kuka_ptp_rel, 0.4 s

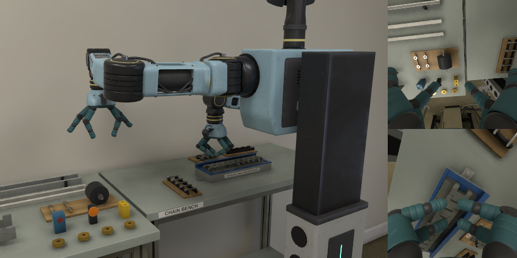R joints 58 6 -80 97 59 -101 55, 355 59 79, 1 -4 -100, 85 52 -1, 14, tips 19 -15 109, 19 15 109, -19 15 109, -19 -15 109. L joints 89 96 -82 109 -88 97 -83, 372 474 221, 0 0 -100, -11 -99 0, 112, tips 19 92 115, 19 -92 115, -19 -32 131, -19 31 132. Torso joints 766. Base. Camera -739 828 483, 83 -51 -22, -52 -85 1

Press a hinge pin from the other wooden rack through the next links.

R: PTP_REL {A1 -0.65, A2 -7.72, A3 1.97, A4 -12.12, A5 -2.61, A6 0.26, A7 11.05}
L: PTP_REL {A1 0.01, A2 -0.01, A3 0.01, A4 0.05, A5 0.00, A6 0.02, A7 0.06}
